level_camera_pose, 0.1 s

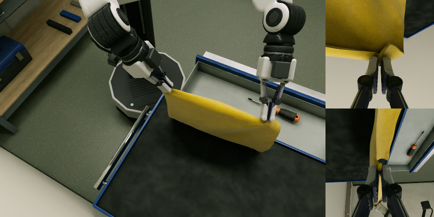R -21 554 372, 50 86 -10, 33 -7 94, 3. L 225 553 281, -11 66 -75, 99 1 -14, 3. Camera 1766, -5 88 48, 100 5 0
R495639343550586490533493594003 L556638320489566425599501486003

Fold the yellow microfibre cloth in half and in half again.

R495638343549586490533493594000 L556638320489565425599501486000
